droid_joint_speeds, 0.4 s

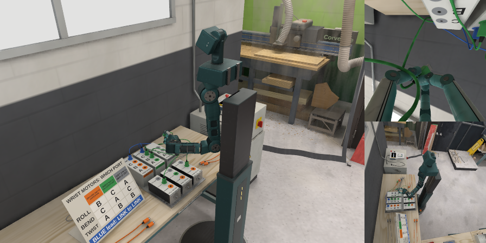R joints -44 -13 109 -71 -108 11, 419 3 247, 91 -39 -14, 42 83 36, 15, tips 0 -18 153, -8 -5 138, -17 10 153. Torso joints 839. Base. Camera -713 1184 1252, 56 -67 -48, -78 -63 -2

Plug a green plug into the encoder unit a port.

[-0.10, 0.00, -0.04, -0.11, -0.01, -0.15, 1.00, 0.000, 0.000, 0.000, 0.000, 0.000, 0.000, 0.000, 0.000, 0.000, 0.000, 0.000, 0.000, 0.000]
